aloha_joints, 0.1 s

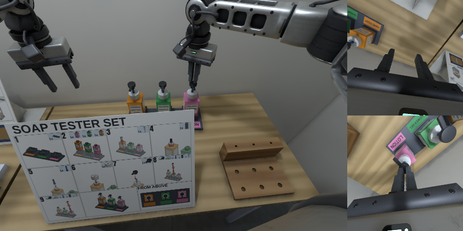R joints 92 38 -93 77 -89 88 83, 535 -226 206, 0 0 -100, 69 72 0, 7. L joints 96 27 -93 67 -85 92 39, 556 168 252, 0 0 -100, 2 100 0, 50. Torso joints 485. Base. Head -17 49. Camera 115 -23 535, 63 -20 -75, -30 -96 0
[1.679, 0.469, -1.614, 1.172, -1.484, 1.613, 0.686, 0.46, 1.598, 0.662, -1.626, 1.340, -1.547, 1.538, 1.444, 0.06, 0.485, 0.000, 0.000, 0.000, -0.301, 0.850]

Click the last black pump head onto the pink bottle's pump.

[1.679, 0.469, -1.614, 1.172, -1.484, 1.613, 0.686, 0.46, 1.593, 0.662, -1.628, 1.340, -1.550, 1.532, 1.445, 0.08, 0.485, 0.000, 0.000, 0.000, -0.300, 0.850]
